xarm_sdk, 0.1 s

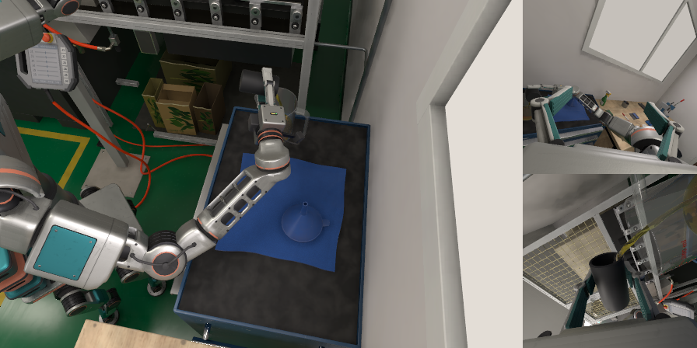R 749 -253 216, 50 87 3, -19 14 -97, 58. L 353 -50 531, 20 -98 -7, -95 -21 25, 144. Camera 335 -862 949, 28 43 -86, 83 -56 -1
right.set_servo_cartesian([748.8, -252.7, 215.9, -88.3, 13.9, -29.4])
right.set_gripper_position(341)
left.set_servo_cartesian([353.1, -50.1, 531.2, 105.7, -75.1, -3.6])
left.set_gripper_position(850)

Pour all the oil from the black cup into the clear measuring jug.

right.set_servo_cartesian([755.2, -256.8, 215.3, -87.0, 25.3, -29.0])
right.set_gripper_position(284)
left.set_servo_cartesian([353.0, -50.1, 531.2, 105.7, -75.1, -3.6])
